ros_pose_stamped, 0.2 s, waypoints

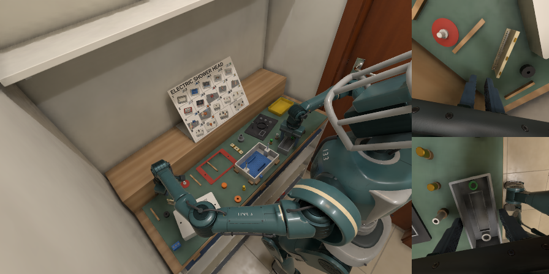R 354 -209 52, 0 0 -100, -99 -14 0, 67. L 591 452 67, 12 8 -99, -55 83 0, 16. Base. Camera 48 534 936, 56 -38 -74, -66 -74 -13
right_pose: {position: {x: 0.3541, y: -0.2091, z: 0.0519}, orientation: {x: -0.755, y: 0.655, z: 0.001, w: 0.001}}
right_gripper: {position: 0.0670}
left_pose: {position: {x: 0.5908, y: 0.4518, z: 0.0668}, orientation: {x: -0.288, y: 0.955, z: 0.023, w: 0.068}}
left_gripper: {position: 0.0162}
base: {forward: 0.0000, left: 0.0000, turn_left: 0.000}

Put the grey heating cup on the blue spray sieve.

right_pose: {position: {x: 0.3541, y: -0.2091, z: 0.0479}, orientation: {x: -0.756, y: 0.655, z: 0.001, w: 0.003}}
left_pose: {position: {x: 0.5908, y: 0.4516, z: 0.0667}, orientation: {x: -0.287, y: 0.955, z: 0.023, w: 0.068}}
base: {forward: -0.0001, left: 0.0001, turn_left: 0.000}
